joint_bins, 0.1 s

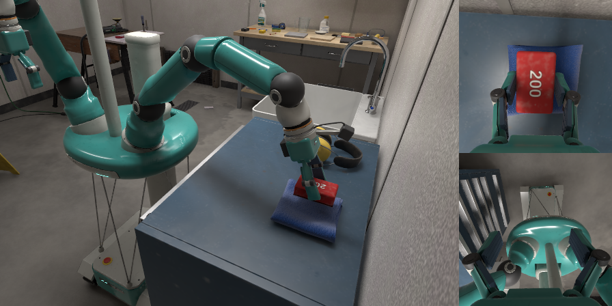R joints -51 30 69 -13 97 51, 365 66 228, 0 0 -100, 0 -100 0, 96. L joints 70 24 58 -17 56 24, 211 817 74, 0 42 -91, 100 1 0, 54. Torso joints 537. Camera 776 876 491, -76 -38 -53, -46 89 2

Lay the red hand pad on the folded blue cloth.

128 128 128 128 128 128 255 128 129 132 127 124 129 112 128
